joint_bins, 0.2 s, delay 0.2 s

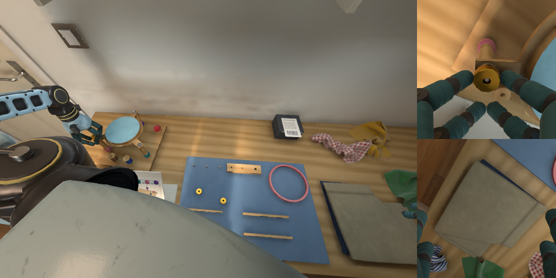R joints 87 94 -88 113 90 -89 -41, 378 -439 283, 0 0 -100, 50 87 0, 112, tips 19 -66 131, 19 66 131, -19 66 131, -19 -66 131. L joints 75 112 -108 88 101 -63 112, 195 631 144, -5 -7 -100, 78 -63 0, 25, tips 19 21 131, 19 -20 131, -19 -8 131, -19 8 131. Torso joints 801. Base. Head 29 57. Camera 113 34 707, 47 26 -84, 48 -88 0

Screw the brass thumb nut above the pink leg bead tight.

128 128 128 128 128 128 128 255 128 128 128 128 128 128 128 128 128 128 128 128 134 129 124 128 119 128 74 11 128 122 126 128 137 125 128 136 124 128 120 124 129 128 128 128 128 128
